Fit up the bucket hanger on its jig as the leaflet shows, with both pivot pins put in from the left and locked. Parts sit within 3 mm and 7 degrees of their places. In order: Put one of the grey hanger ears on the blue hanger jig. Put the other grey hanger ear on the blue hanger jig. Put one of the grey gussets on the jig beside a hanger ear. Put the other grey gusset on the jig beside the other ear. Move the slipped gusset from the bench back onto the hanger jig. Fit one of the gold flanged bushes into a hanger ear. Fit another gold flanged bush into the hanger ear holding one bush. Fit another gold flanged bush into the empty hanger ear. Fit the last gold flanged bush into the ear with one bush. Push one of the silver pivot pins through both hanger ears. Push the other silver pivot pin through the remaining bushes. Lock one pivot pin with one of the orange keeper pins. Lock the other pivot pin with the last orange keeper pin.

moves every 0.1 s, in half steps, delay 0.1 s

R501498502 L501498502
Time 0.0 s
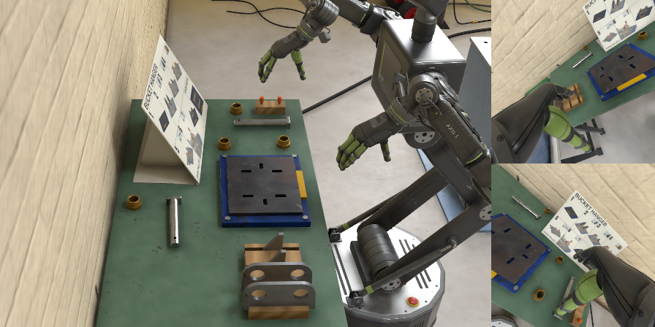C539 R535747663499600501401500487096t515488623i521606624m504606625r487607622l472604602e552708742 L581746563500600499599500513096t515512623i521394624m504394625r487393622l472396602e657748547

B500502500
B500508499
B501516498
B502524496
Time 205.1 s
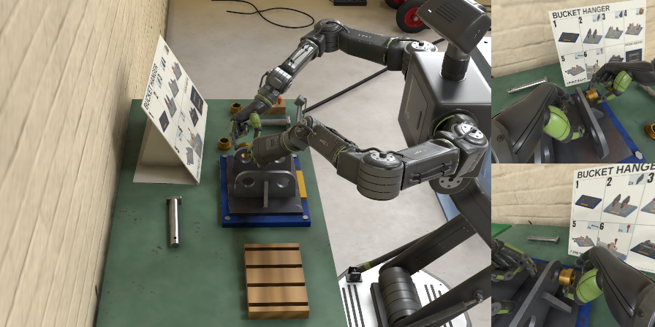C539 R509788632503575434400500495021t516523624i516571625m507545562r490543556l478542551e576746728 L523782613499587550600500503029t515484624i515423625m507456574r490460566l479461560e580725521

R502496492496500500500 L501496509
R502494489494500499500 L499496510
R504496488 L501496509
R504496488498500501500 L501496509
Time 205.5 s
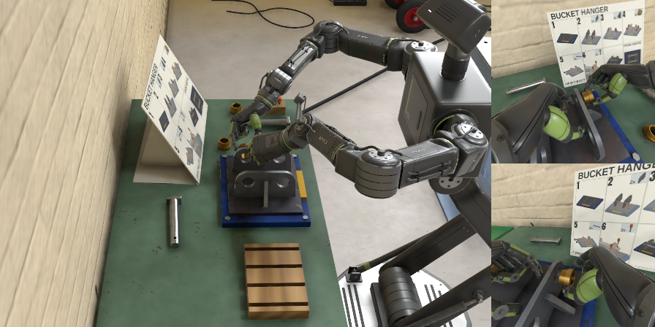C539 R509788630504572431400500495021t516523624i516572625m507545562r490543556l478542551e576747727 L522781615499587550600500503029t515484624i515423625m507456574r490460566l479461560e579725523

R504496488498498501500 L501494509
R502498489 L503496508
R503498491500500500500 L502496503
R504498488
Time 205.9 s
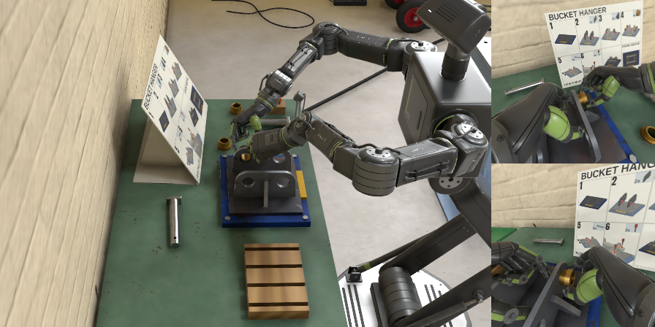C539 R509788628504571430400500494021t516523624i516572625m507545562r490543556l478542551e575748726 L522781617499587550600500503029t515484624i515423625m507456574r490460566l479461560e578724524

R504498488
R502498489
R502498489e492492491
R502498489e492492491 L503498501
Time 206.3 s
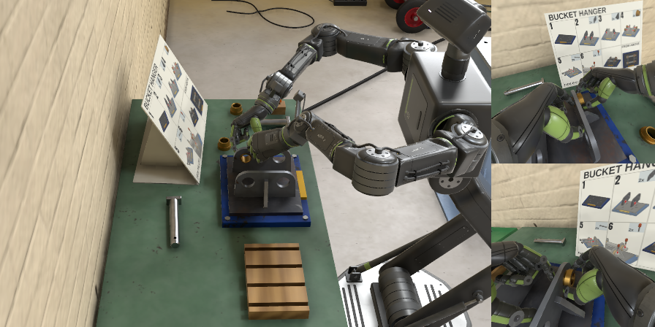C539 R510788625504571430400500495021t516523624i516572625m507545562r490543556l478542551e574748725 L522781617499587550600500503029t515484624i515423625m507456574r490460566l479461560e578724524

R503496491e495502492
R503498491e496502493
Re497500495
R504498495 Lt501500500
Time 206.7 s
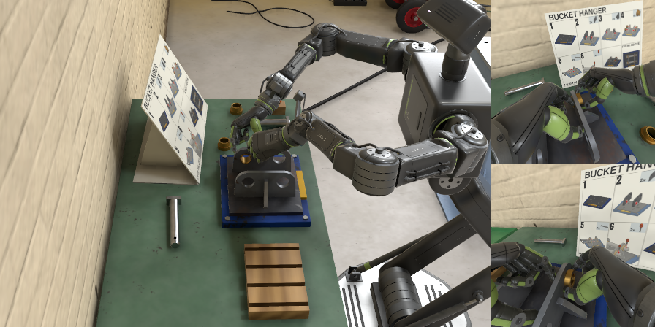C539 R509788625504572430400500495021t515522624i515571625m507545562r490543556l478542551e573747724 L522781617498587550600500503029t514484624i515423625m507456574r490460566l479461560e578725524

R504498500
hold
hold
Rt502521495i502481495
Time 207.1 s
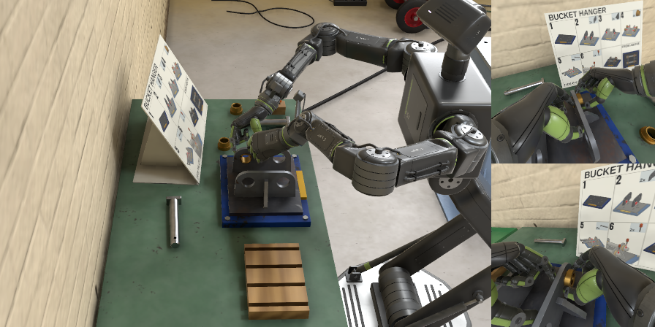C539 R509788625504572430400500495021t515522624i515571625m507545562r490543556l478542551e573747724 L522781617498587550600500503029t515484624i515423625m507456574r490460566l479461560e578725524

Rt501508499i501492499 Li500499501
R503498498t500499500i500501500
Rt500497500i500503500
Rt500496500i500505500
Rt501493500i501507500m500499505r500499502l500500502
Ri501507500m500498507r500498506l501498505
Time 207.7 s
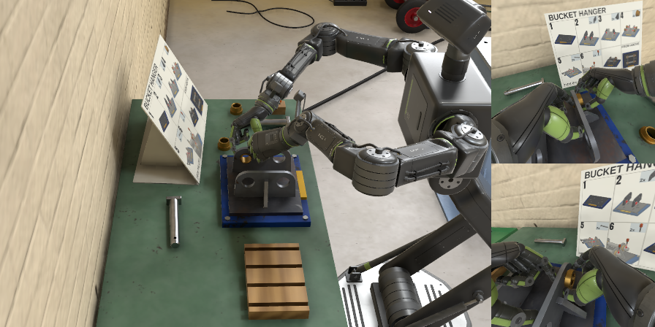C539 R510788625504571430400500495026t515519624i515574625m507545562r490543556l478542551e573747724 L522781617498587550600500503029t515484624i515422626m507456574r490460566l479461560e578725524

Ri501506500m500498508r500499505l500499503 Li500500499
Ri500505500m500500506r500499503l501498505
Ri500501500m500501504r500498503 Li500501499
Ri500498500m500501503r500498503
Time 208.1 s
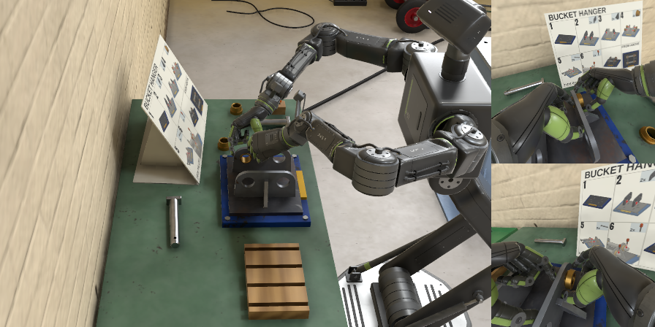C539 R509788625504571430400500495033t515514624i516582625m507543571r490541561l478540556e573747724 L522781617498587550600500503029t515484624i515422625m507456574r490460566l479461560e578725524

Rt501500500i500497500r500499503l500500502
hold
Rt501505500i500495500r500501502
Rt501512499i501489499m500500497r500501499l501500498
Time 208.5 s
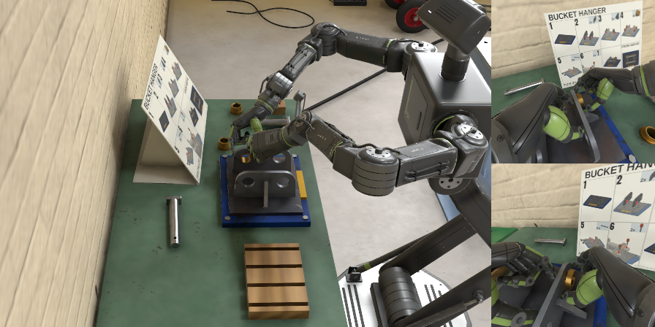C539 R510788625504571430400500494033t515514624i515580625m507544574r490539565l478539559e573747724 L522781617499587550600500503029t515484624i515423625m507456574r490460566l479461560e578725524

Rt501518498i501483498r500500497
Rt501510499i501488499m500500497r500500497l501500497
Rt501505499i501490499m500500497r500500498
R507498500t501502500i501493499m500500499r500501500
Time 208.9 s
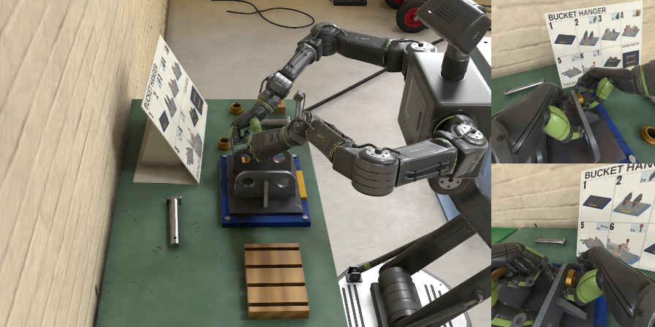C539 R509788625504571430400500495025t514521624i515578626m507544571r490540562l479539557e573747724 L522781617499587550600500503029t515484624i515423625m507456574r490460566l479461560e578725524

Rt501497500i500497499m500500502r500500502l500500502
R506498501t500492501i499501500m500500505r500501503
R506498501t500492501r500500502
Rt500493500i500501500r500500502l500500502
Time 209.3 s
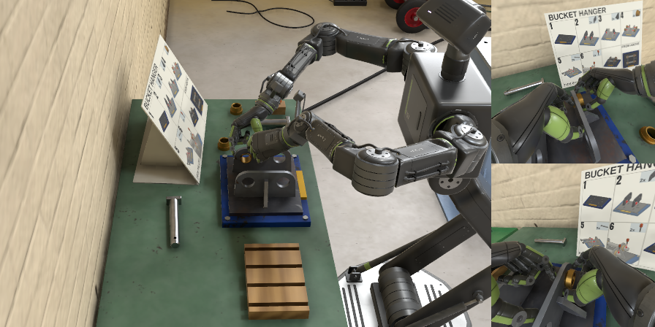C539 R510788625504571430400500494030t515517624i515580625m507544573r490540564l479539558e573747724 L522781617499587550600500503029t515484624i515423625m507456574r490460566l479461560e578725524

Rt500497500
Rt500499500
hold
Rt500501500
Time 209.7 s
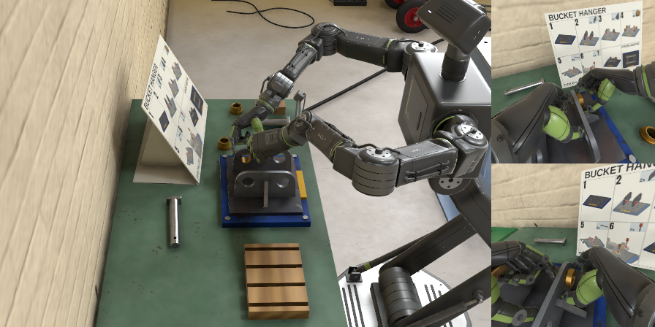C539 R510788625504571430400500495034t515513624i515580625m507544574r490540566l479539560e574747724 L522781617498587550600500503029t515484624i515423625m507456574r490460566l479461560e578725524

R502498506
R500496514
R497496521
R492494522
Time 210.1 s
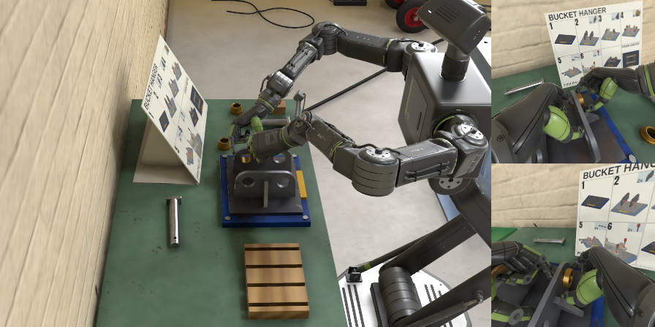C539 R510787627504571430400500495034t515513624i515580625m507544574r490540566l479539560e574747725 L522781617499587550600500503029t515484624i515423625m507456574r490460566l479461560e578725524

R486492511
R478490500
R478490492
R485490491
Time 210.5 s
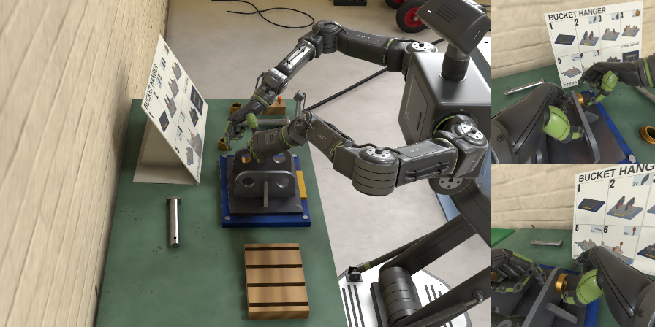C539 R506786629504571430400500494034t515513624i515580625m507544574r490540566l479539560e574746725 L522781617499587550600500503029t515484624i515423625m507456574r490460566l479461560e578725524

R492492491
R498496489
R502498489
R503498491t502500500
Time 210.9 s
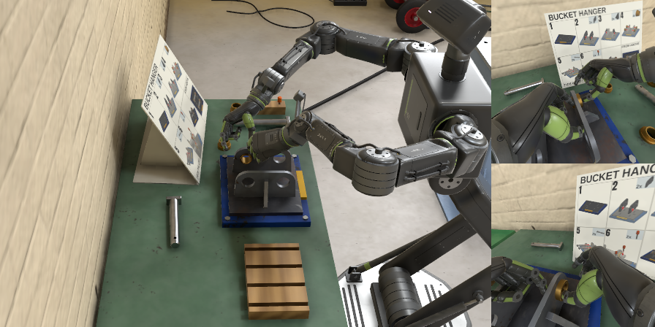C539 R504785627504571430400500494034t513513624i515580625m507544574r490540566l479539560e572745723 L522781617498587550600500503029t515483624i515423625m507456574r490460566l479461560e578725524

L502498499
Rt504500500 Li500499501
R502500496 L502498499
R503500501t505501500 L502498496
R502498503
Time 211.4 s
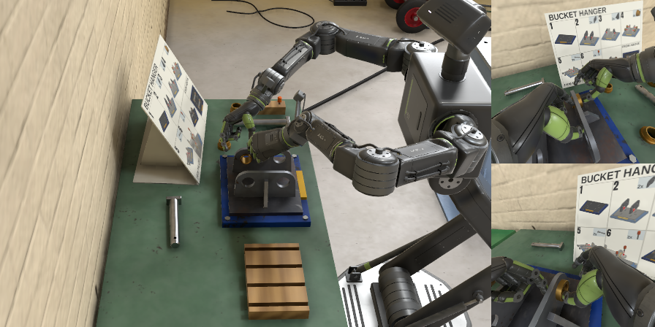C539 R504785627504572430400500494034t513513624i515580625m507544574r490540566l479539560e572745723 L522781617499587550600500503029t514484624i515423626m507456574r490460566l479461560e578725524

R503498508t504501500 L502498496
R501496513t503501501
R502498518
R503498512t499500500
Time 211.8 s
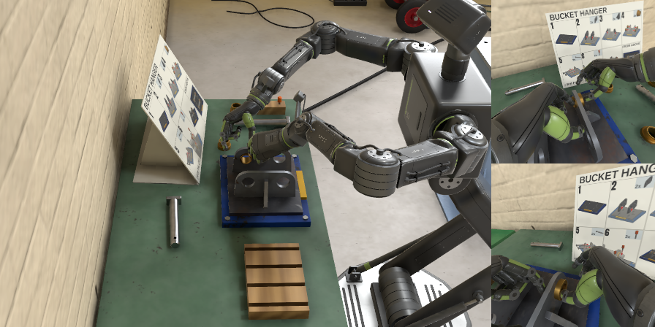C539 R504785628504571430400500494033t517514624i515580625m507544574r490540566l479539560e573745724 L522781616499587550600500503029t515484624i515422626m507456574r490460566l479461560e579725523

Rt498499500
hold
Rt498500500
Rt499500500
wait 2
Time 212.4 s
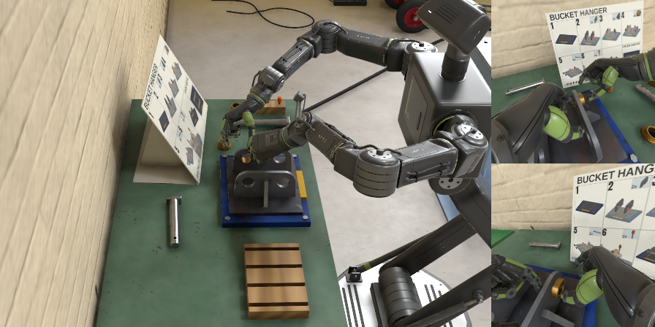C539 R504785630504571430400500494034t515513625i515580625m507544574r490540566l479539560e574745725 L522781616499587550600500503029t515484624i515422626m507456574r490460566l479461560e579725523

R501486513t500498500i500502500 L503486493t500502500i500498499
R503476531e512480519 L503472491500502500500
R520472556503500501500 L507454500495508503500i500499500e507468503
R535474577507500500500 L511446514490514506500e501456516
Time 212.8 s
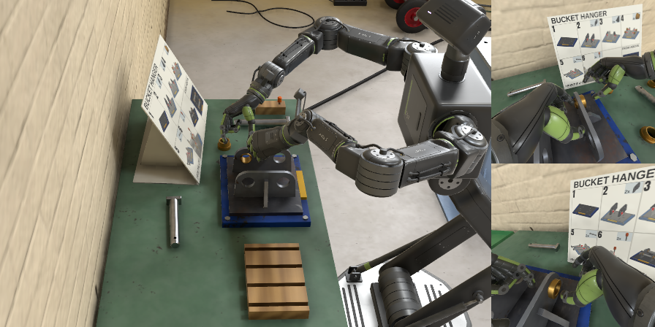C539 R504782635504572430400500495036t515512625i515582625m507544574r490540566l479539560e575743727 L522777615499587549600500501031t515485624i515421625m507456574r490460566l479461560e580723522

R546474590508500502500 L516460532484518508500
R553482590509500499500 L519486545480522510500
R553480590509500499500 L517496549479526511500
R553480590510500501500 L518498546479526511500
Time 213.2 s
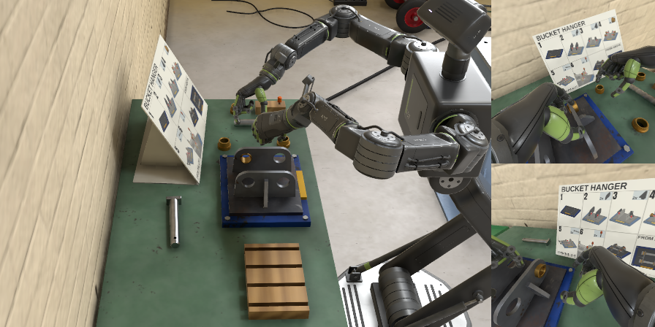C539 R514778654503576435400500495036t515511625i515582625m507544574r490540566l479539560e588739740 L526771622499593538599507486032t515485624i515421626m507456574r490460566l479461560e579716527

R555480589510500501500 L519496545481524512500
R555480589510500501500 L520496546481524512500
R554480587510500501500 L520496546479524511500e486476552
R552480588511500498500 L520498546479526511500e490474554
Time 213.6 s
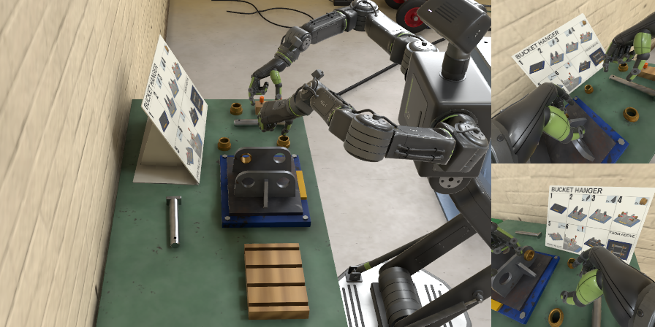C539 R526774674502580440400499496036t515511625i515582625m507544574r490540566l479539560e606738752 L529771632497597523593511466032t515485624i515421626m507456574r490460566l479461560e574712537

R553480590511500498500 L519498545481526512500e491478553
R553478590510500501500 L519500545481524512500
R554478587510500501500 L519502545480524510500
R554480587509500499500 L522506545480524510500
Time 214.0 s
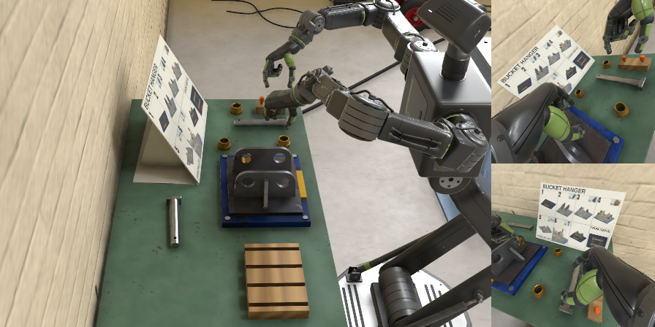C539 R537771695501584446400500497036t515511625i515582625m507544574r490540566l479539560e625739757 L533771642492599509584512447032t515485624i515421626m507456574r490460566l479461560e572707549

R552480588510500501500 L522512545481526512500
R553480590512500500500 L519520545480526513500
R555480589511500498500 L521532544479524511500
R552480585509500499500e554514496 L521540544480524510500e494506568
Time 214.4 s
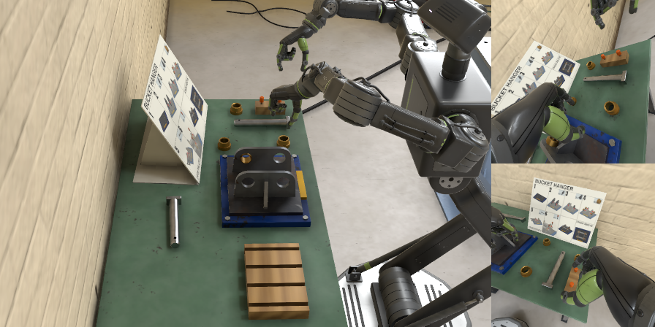C539 R548767715501588453400500497036t515511625i515582625m507544574r490540566l479539560e642740758 L537775652484599495571508430032t515485624i515421626m507456574r490460566l479461560e570705561

R544484572507500500500e542516495 L521556544481526512500e492518569
R533486555507500500500 L521566544481524512500e481552562
R518492529 L518562536485520510500e478566547
R506496506 L513548525488516508500e484556534
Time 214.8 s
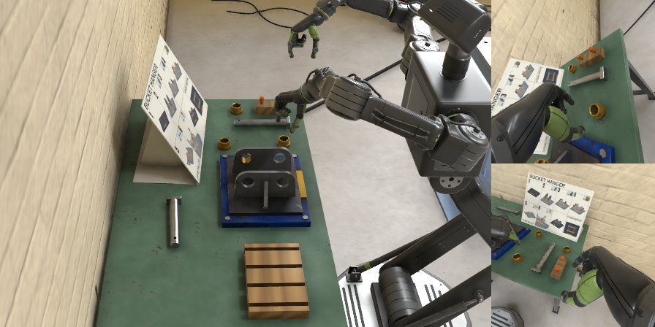C539 R557764730501590457400500498036t515511625i515582625m507544574r490540566l479539560e652743757 L541788662474595484557502418032t515485624i515421626m507456574r490460566l479461560e568711575

L508526512493510504500e492532522
Le498510508
L502498499
hold
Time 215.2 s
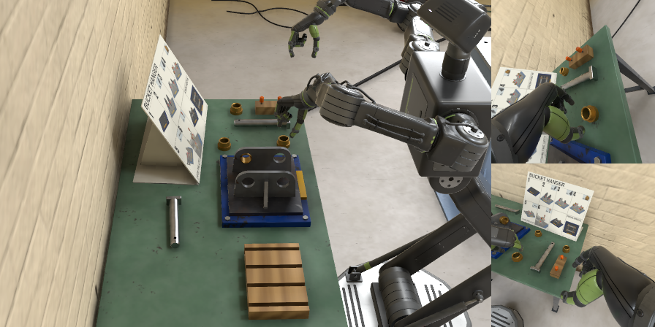C539 R557764730501591458400500497036t515511625i515582625m507544574r490540566l479539560e652743757 L542793664471594482552500414032t515485624i515421626m507456574r490460566l479461560e566719580

hold
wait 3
R501496497 L502498496
hold
L501498497
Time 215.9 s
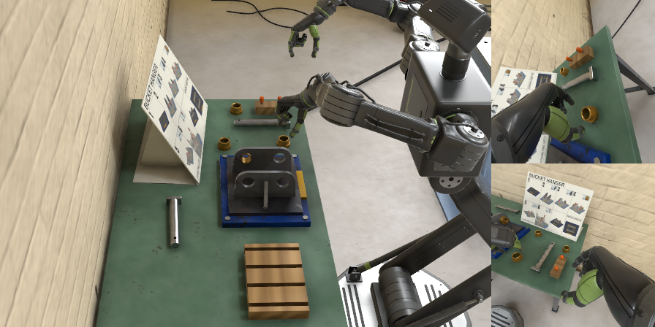C539 R557764730501591458400500497036t515511625i515582625m507544574r490540566l479539560e652743757 L542793664471594482552500415032t515485624i515421626m507456574r490460566l479461560e566719579

L501498497
hold
L502500499
L500510500e496516505
L501520502e492532503
L500534500e489548502
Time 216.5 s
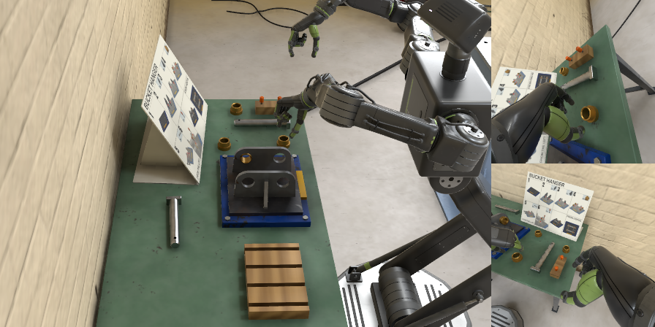C539 R557764730501591458400500497036t515511625i515582625m507544574r490540566l479539560e652743757 L542794664471594482552500415032t515485624i515421626m507456574r490460566l479461560e565720579

L500542500e489558502
L502534499e493548500
L503518498e496536500
L501506497
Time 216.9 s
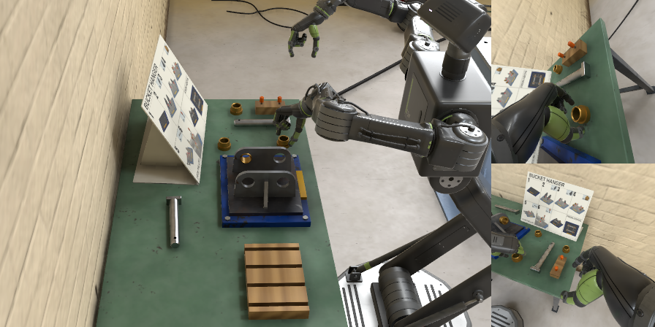C539 R557764730501591458400500497036t515511625i515582625m507544574r490540566l479539560e652743757 L541802665471594482552500415032t515485624i515421626m507456574r490460566l479461560e563730579

hold
hold
hold
Lt500495500i500505500
hold
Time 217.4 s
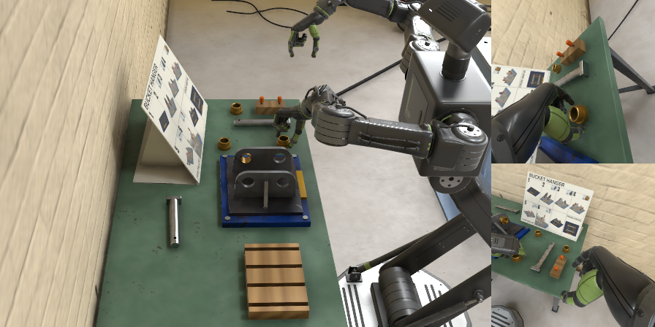C539 R557764730501591458400500497036t515511625i515582625m507544574r490540566l479539560e652743757 L541803665471594482552500415032t515485624i515421626m507456574r490460566l479461560e563733578

Lt500495500i500506500
Lt500496500i500506500
Lt500496500i500506500
Lt500496500i500503500
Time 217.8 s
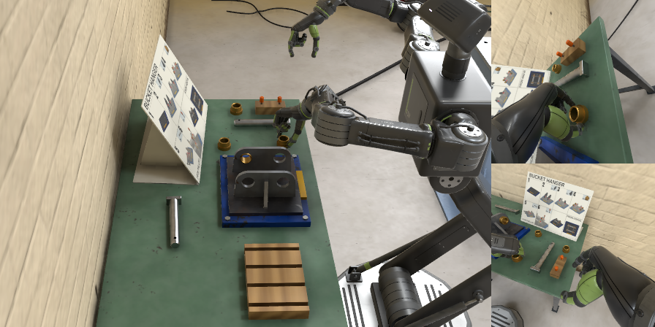C539 R557764730501591458400500497036t515511625i515582625m507544574r490540566l479539560e652743757 L541803665471594482552500415022t515479624i515428626m507456574r490460566l479461560e563733578

Lt500496500i500500499
L503498498t500496500
Lt500496499i501507499l500500499
Lt501490497i502515497m500500497r500499498l500500498
Lt501483495i503522494r500500497l501500497
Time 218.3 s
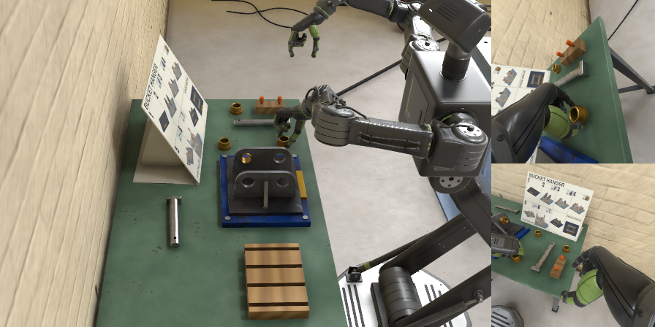C539 R557764730501591458400500497036t515511625i515582625m507544574r490540566l479539560e652743757 L541803665471594482552500415018t515476624i515429625m507456574r490460566l479461560e563733578

Lt502481495m500500497r500500497
Lt502480495m500500497r500500497l501500497
R502498496 Lm500500497r500500497
Lm500500497r500500497l500500498
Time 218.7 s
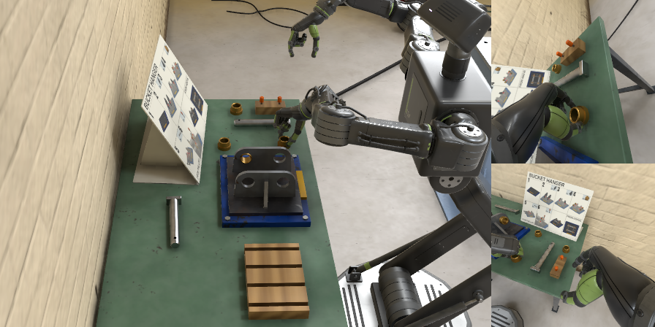C539 R557764730501591458400500497036t515511625i515582625m507544574r490540566l479539560e652743757 L541803665471594482552500415016t515476624i515433625m507456570r490460562l479461556e563733578

Lm500500497r500500497l500500498
hold
L502488499m500500497r500499497l500499498
L502472499e500504496
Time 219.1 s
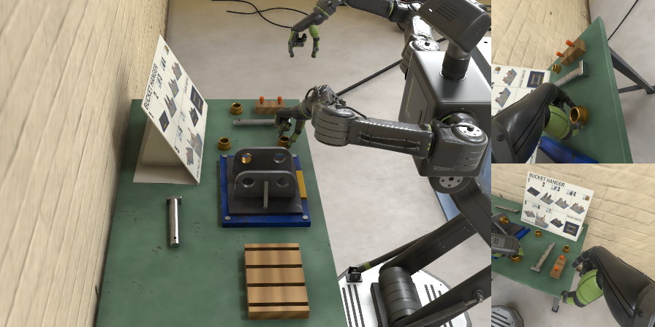C539 R557764730501591458400500497036t515511625i515582625m507544574r490540566l479539560e652743757 L541803665471594482552500415016t515476624i515433625m507456566r491460559l479461553e563733578

L499458491506496498500m500500497e497518476
L498452478515490493500m500499498r499499499l500499499e495530458
L496452467520484490500e496522443
L494464461523482488500e500512441
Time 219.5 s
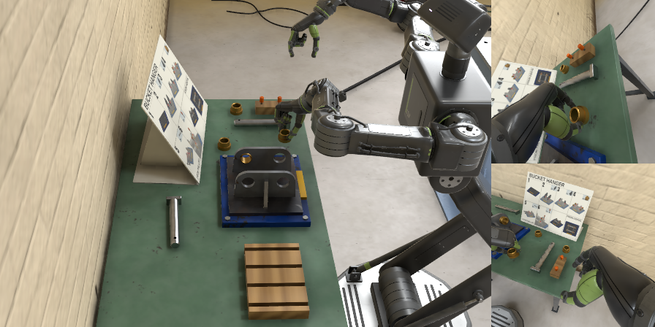C539 R557764730501591458400500497036t515511625i515582625m507544574r490540566l479539560e652743757 L541794662475596488556504418017t515476624i515433625m507455563r490459557l479460552e562736572

L495474463525482487500r500498499l500499499
L495472463525482487500
R499498487497500499500 L495474463525480487500
R492498462494500499500 L495474463525480487500
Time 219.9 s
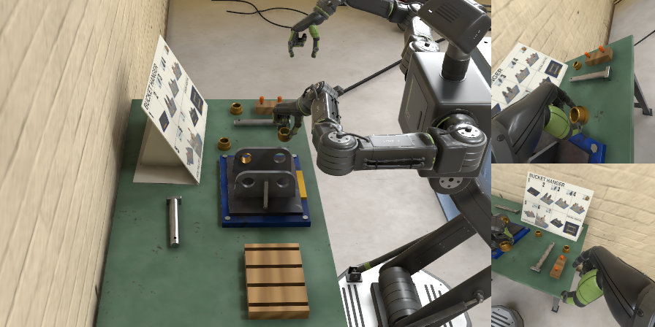C539 R557764730501590457400500497036t515511625i515582625m507544574r490540566l479539560e652743757 L540789655486599503568512428017t515476624i515433625m507455563r490457556l478458551e563739559

R488500437490498499500 L494476461525482487500
R482502416487498501500 L496476460526482485500
R478504407486500500500 L496476460526482485500
R479504404484500498500 L495476463525482487500
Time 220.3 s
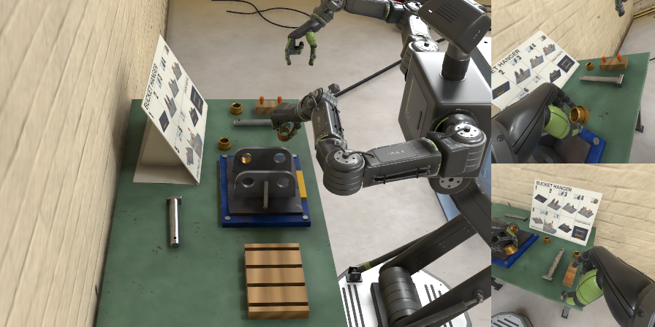C539 R553765715502587450400500496036t515511625i515582625m507544574r490540566l479539560e648742758 L539784647494598521579517442017t515476624i515433625m507455563r490457556l478458551e566743546

R479502404483500499500 L495476463525482487500
R479502404484500501500 L497476462525482487500
R479502404484500501500 L497476462525482487500e523508454
R479502404484500501500 L497476462525482487500
